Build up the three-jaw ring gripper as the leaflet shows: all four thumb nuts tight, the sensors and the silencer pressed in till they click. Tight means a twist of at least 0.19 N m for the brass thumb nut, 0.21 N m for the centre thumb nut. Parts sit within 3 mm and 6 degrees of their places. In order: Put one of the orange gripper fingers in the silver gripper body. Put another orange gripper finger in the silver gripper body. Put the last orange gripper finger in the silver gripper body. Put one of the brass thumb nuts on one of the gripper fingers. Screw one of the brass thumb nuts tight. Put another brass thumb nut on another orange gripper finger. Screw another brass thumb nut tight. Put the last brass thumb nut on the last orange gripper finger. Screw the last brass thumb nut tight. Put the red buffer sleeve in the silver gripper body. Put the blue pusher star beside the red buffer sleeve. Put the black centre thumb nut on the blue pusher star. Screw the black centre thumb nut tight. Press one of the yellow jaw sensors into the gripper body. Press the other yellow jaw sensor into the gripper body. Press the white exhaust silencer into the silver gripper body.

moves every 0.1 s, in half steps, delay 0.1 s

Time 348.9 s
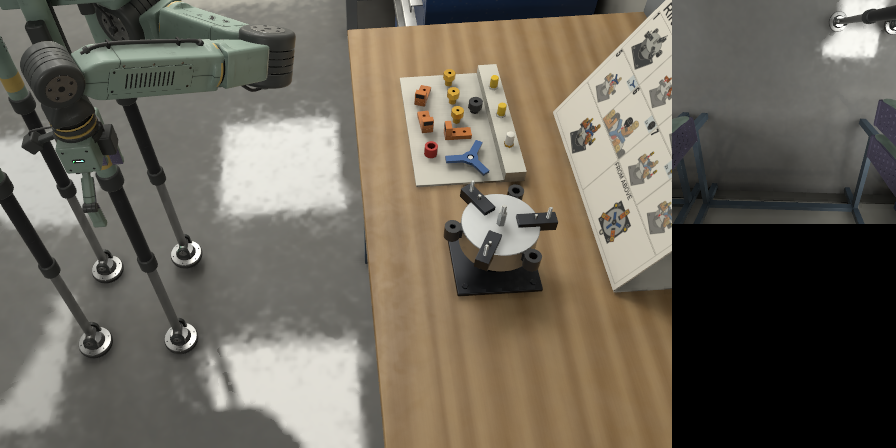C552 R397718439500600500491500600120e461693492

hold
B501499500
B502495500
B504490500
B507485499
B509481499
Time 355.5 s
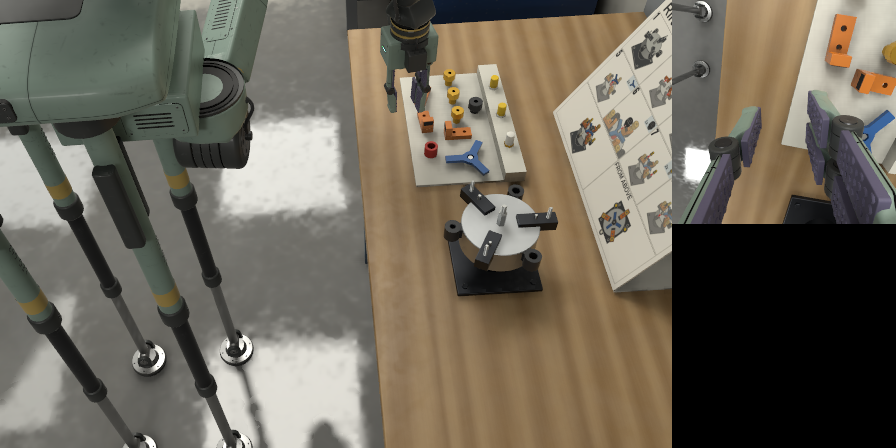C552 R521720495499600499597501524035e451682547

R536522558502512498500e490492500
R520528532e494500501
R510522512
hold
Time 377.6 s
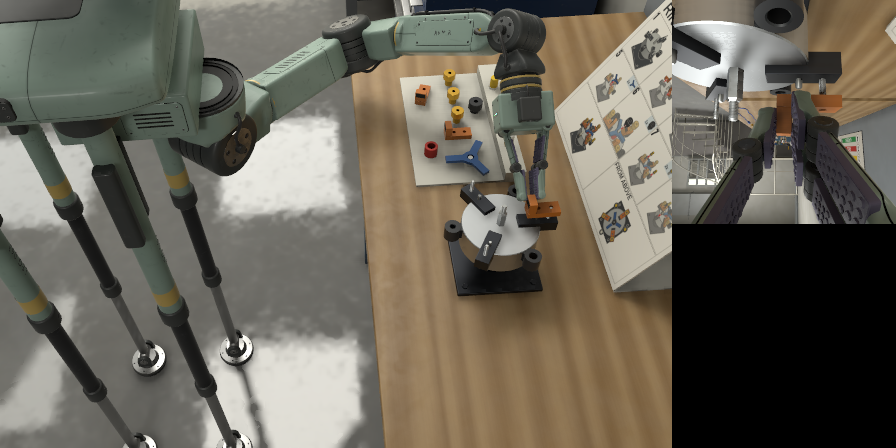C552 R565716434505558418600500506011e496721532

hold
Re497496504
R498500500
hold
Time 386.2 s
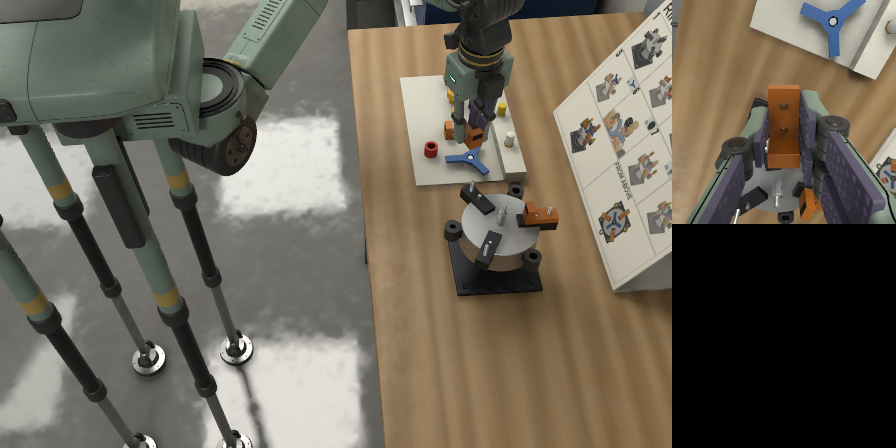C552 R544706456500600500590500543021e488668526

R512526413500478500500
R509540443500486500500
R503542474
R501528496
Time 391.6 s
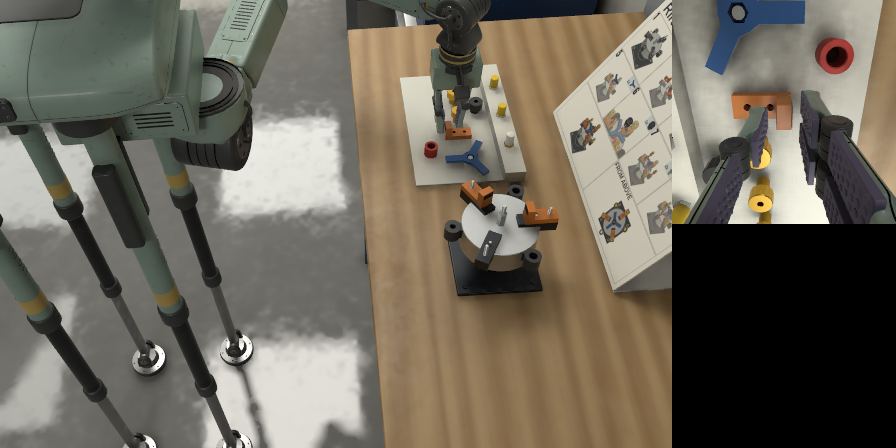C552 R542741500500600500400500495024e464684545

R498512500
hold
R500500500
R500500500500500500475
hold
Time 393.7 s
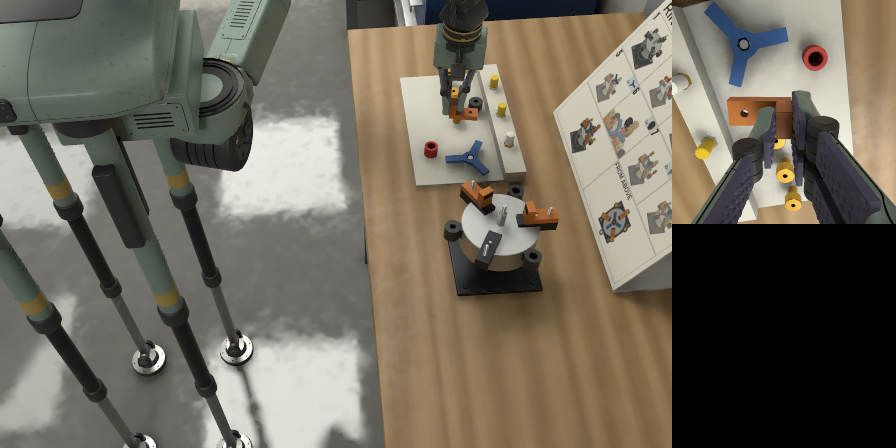C552 R542723494500600500403500522011e467678542

R508440404500574500500e569484458
R508444402500574500500e570484454
R509448400500574500500e571486448
R509454400500572500500e572488442
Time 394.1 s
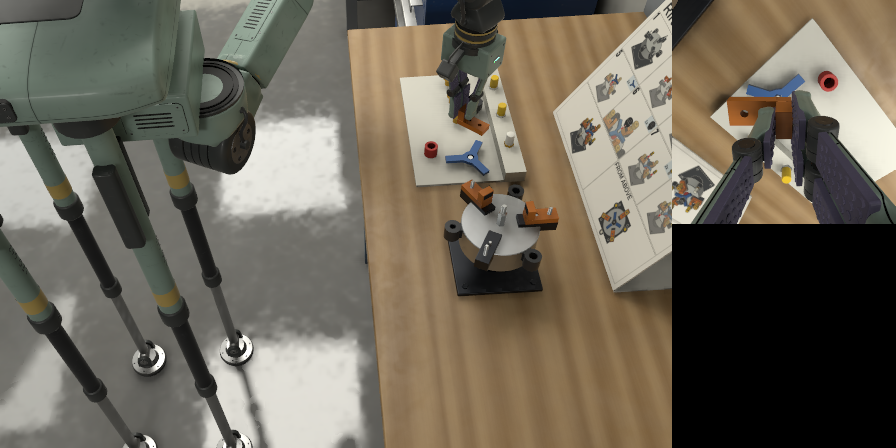C552 R544710475500600500427500568011e481674534

R507464396500572500500e573492438
R508474392500572500500e571496434
R509486390500572500500e571502428
R511496388500572500500e569506424
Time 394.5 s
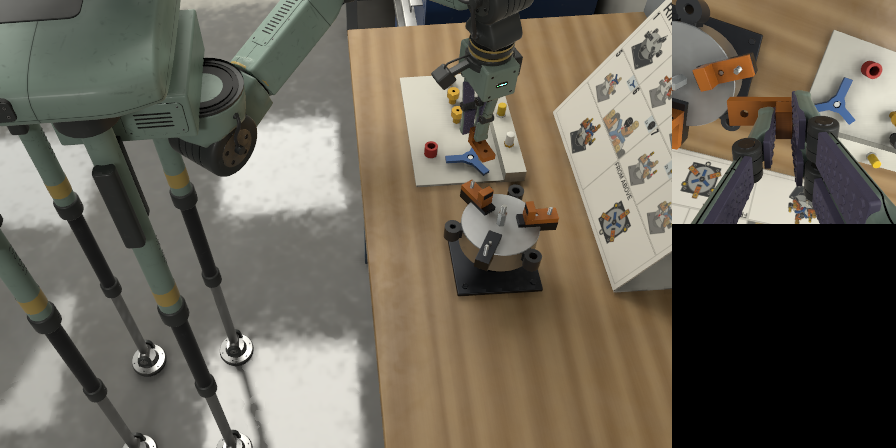C552 R546702454500600500471500596011e496672522

R511500390498572500500e564508420
R509502390498572500500e560512418
R506516401498562500500e551516424
R506530414500552500500e542522437
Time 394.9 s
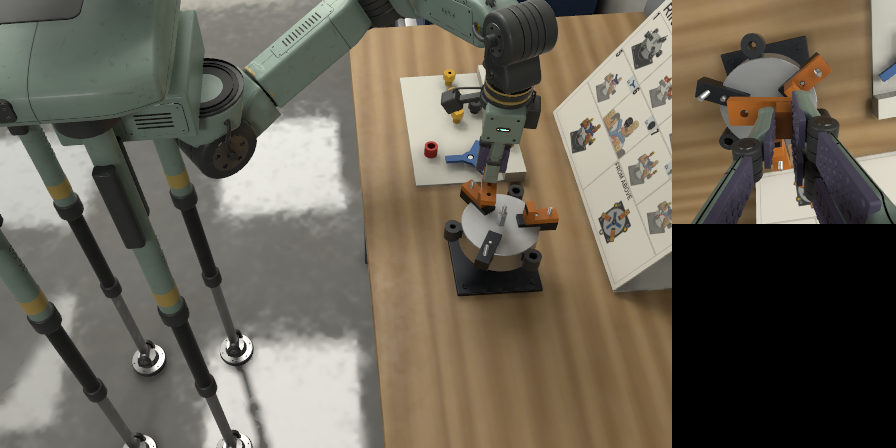C552 R549701431500600500521500598011e510674505

R506542448498532500500e524522468
R502540478498512498500e511520494
R501526496
hold
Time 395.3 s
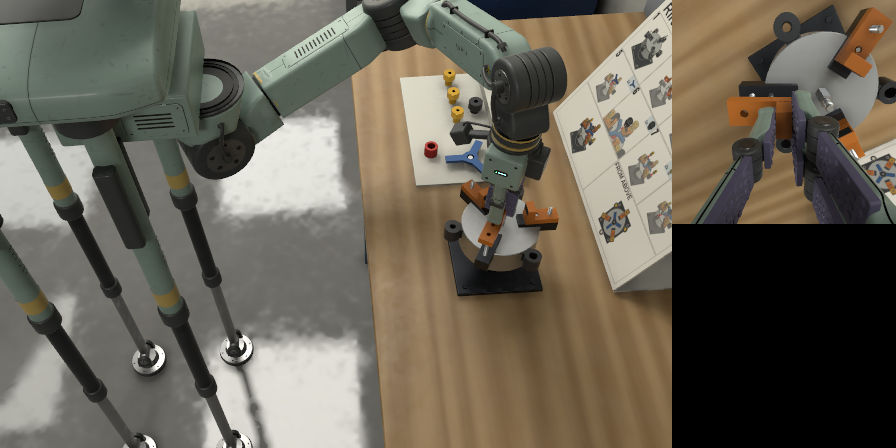C552 R550709419500600500546500589011e516678497

hold
hold
R500510500
R500520500
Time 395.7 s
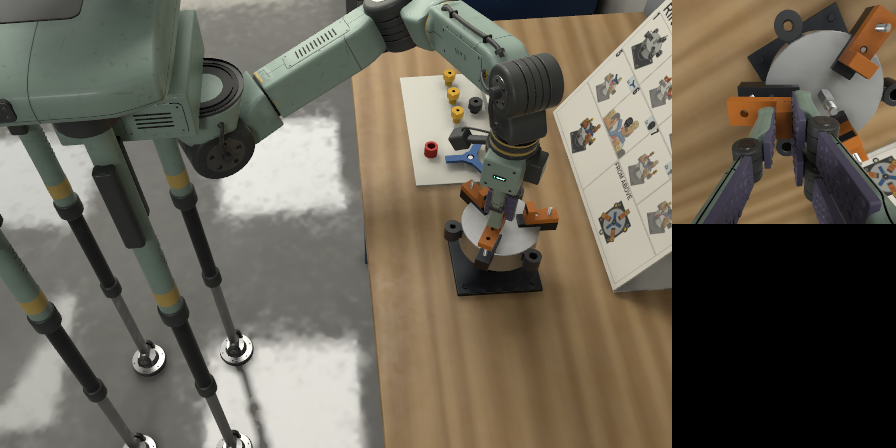C552 R550710419500600500545500589011e516678497

R500528500
R500528500
R500526500
R500522500
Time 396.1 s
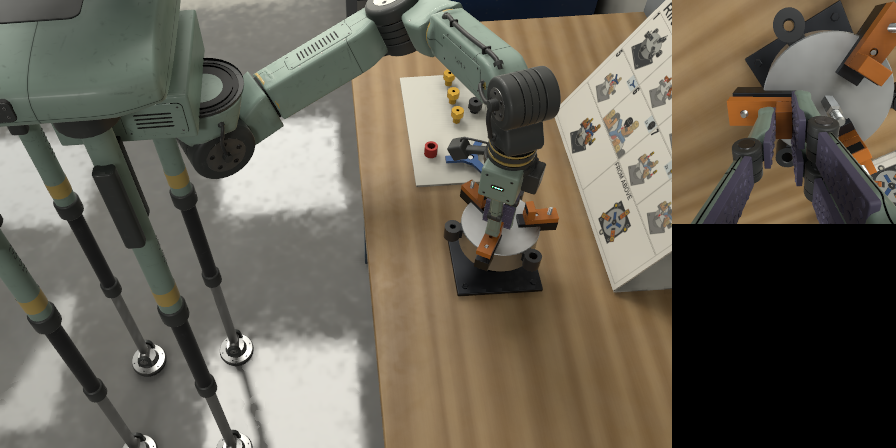C552 R550715419500600500545500589011e517681498

R500514500
hold
hold
R500502500500498500511
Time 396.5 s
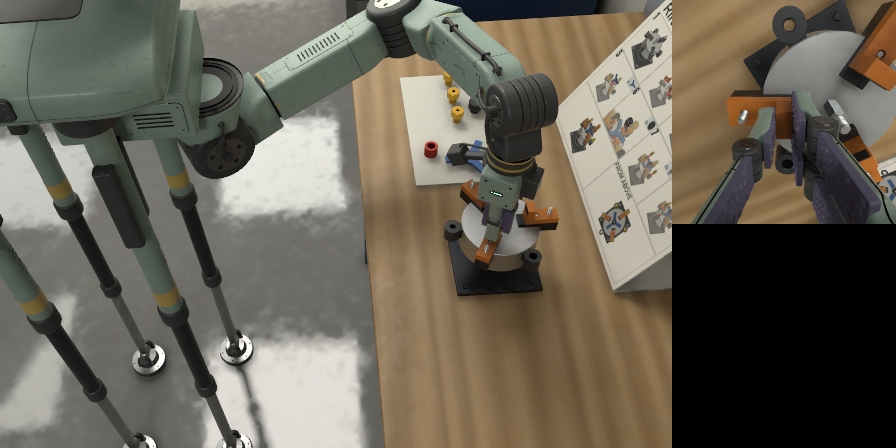C552 R550717419500600500545500589011e517683499

hold
R500500500500500500500
hold
R500490500
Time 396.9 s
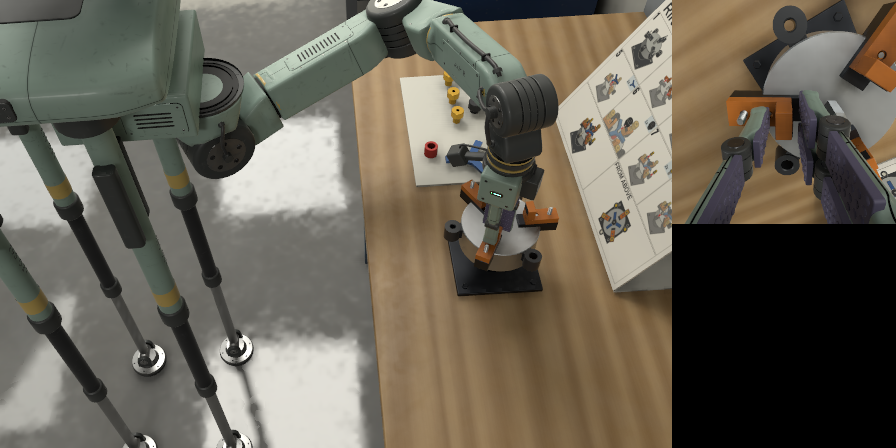C552 R550718419500600500545500589022e517683499

R500476500
R500456510500498500500e490474500
R499440528500496500500e482466511
R499442559500490500515e471470535
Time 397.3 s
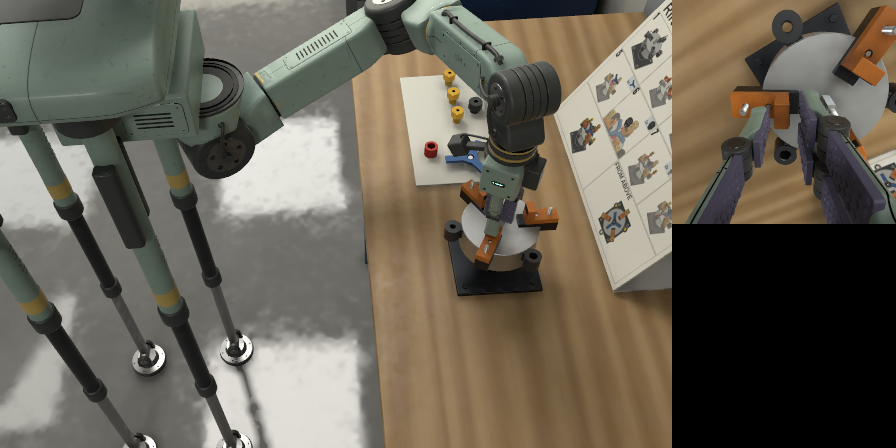C552 R550712420500600500544500590022e516681498

R500468587500484500500
R500490608500478500500e448488580
R499500614500478502500e435482583
R499502616500476500500e432488581
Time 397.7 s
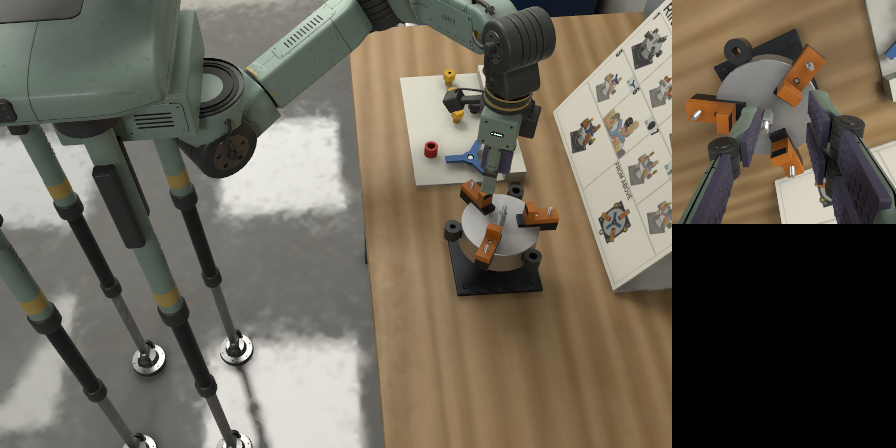C552 R549706438501600500533500594037e509677509

R497506613502478500500e440506572
R499514614502478500500e442518568
R499522612502478502500e445524563
R498534607500478502500e436512559
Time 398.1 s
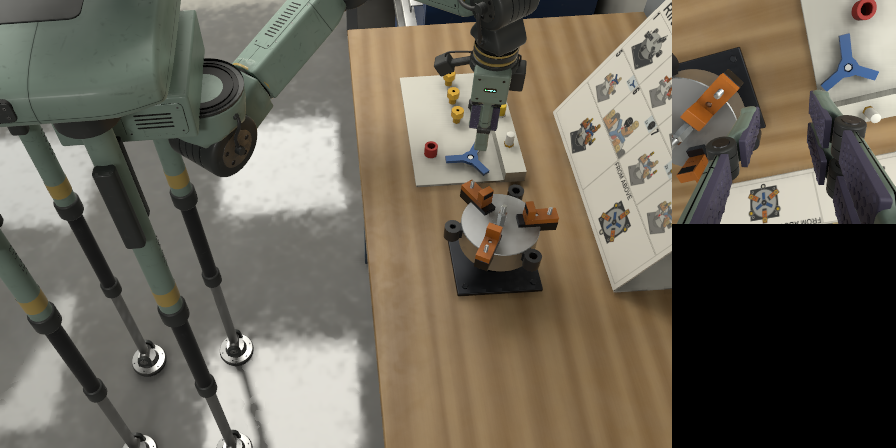C552 R549707462501600500518500598037e495677525

R498542606500476500500e427498553
R499546602502476500500e432506548
R499548602502478500500e443522542
R499552604500478500500e446532541
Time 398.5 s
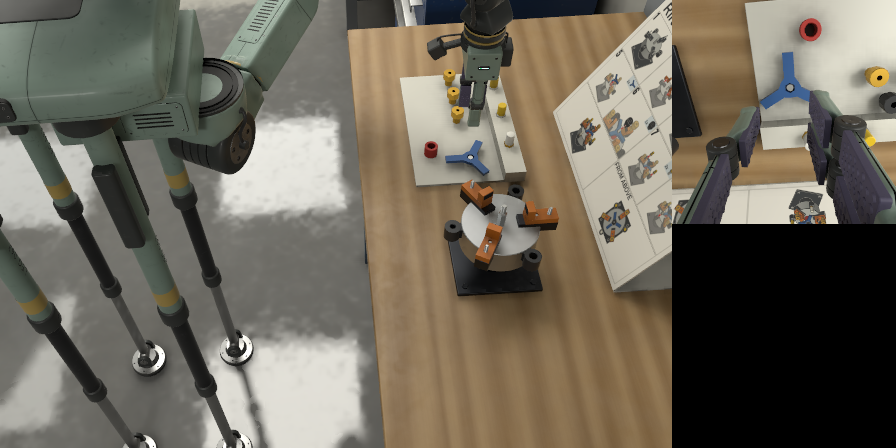C552 R548716483500600500501500600037e481679536

R497550601500478500500e449530535
R498552595500478500500
R501556584502482500500
R500556563502486500500
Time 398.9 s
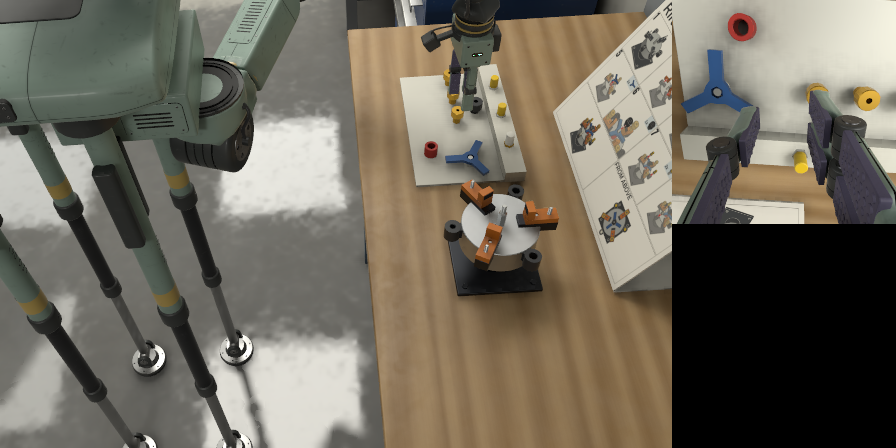C552 R547727503500600499486501599037e470686544

R500548535
R499534514
R499518504
hold
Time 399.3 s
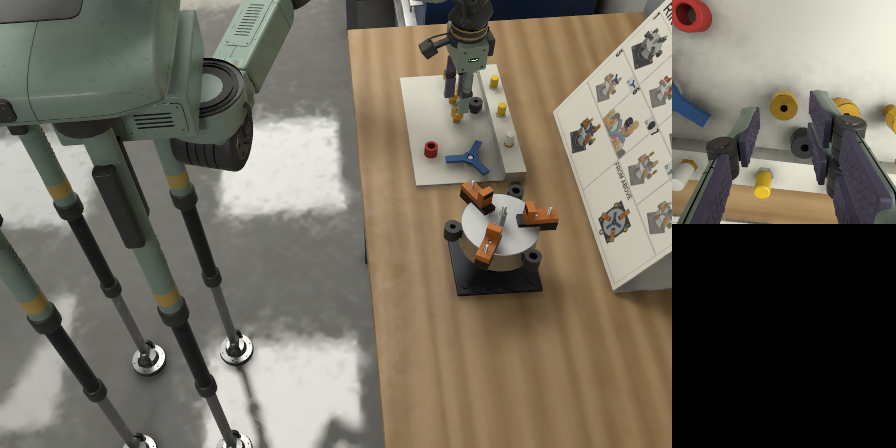C552 R547736510500600500481500598037e467692547

hold
hold
R500514500e496498501
R500526500
R500530500
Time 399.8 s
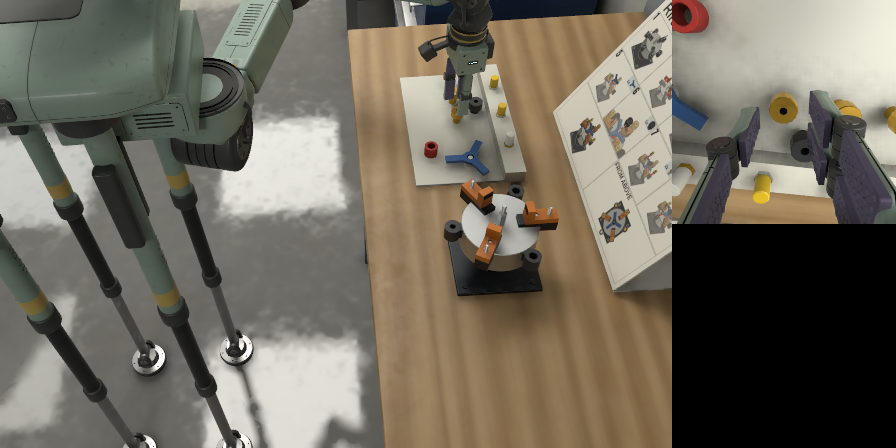C552 R547738510500600500481500598037e466692547

R500526500
R500516500
hold
hold
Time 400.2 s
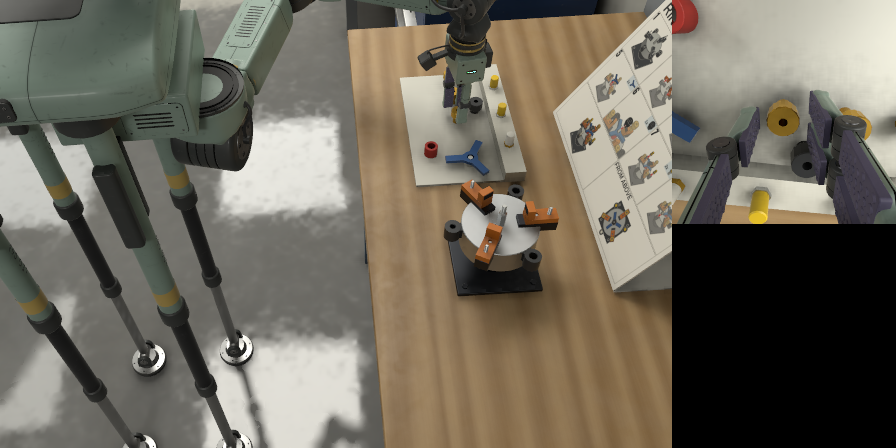C552 R547742510500600500481500598037e466694547

R500500500500500500477
hold
hold
hold
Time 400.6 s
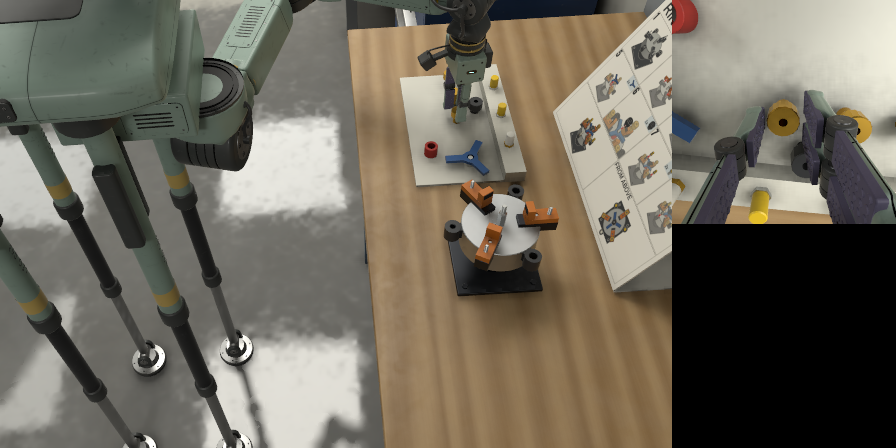C552 R547742510500600500481500598025e466695547

hold
hold
hold
hold
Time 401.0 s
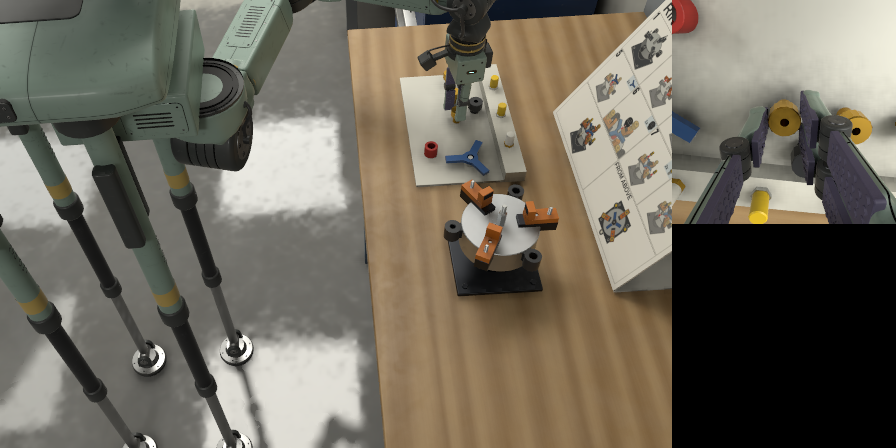C552 R547742510500600500481500598023e466695547

hold
hold
R500486500
R500468500
R500442498500494500500
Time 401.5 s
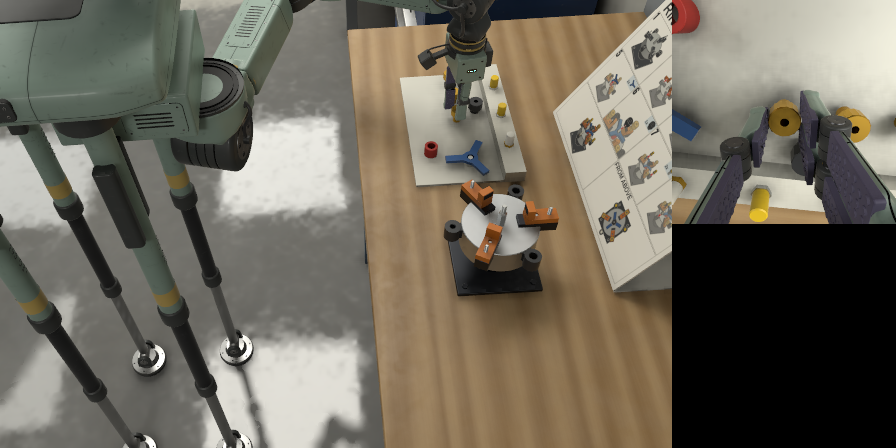C552 R547740510500600500481500598023e466694547

R499424494500486500500e504458489
R499416471500470500500e510442481
R498418447500456500500
R496430422500448500500
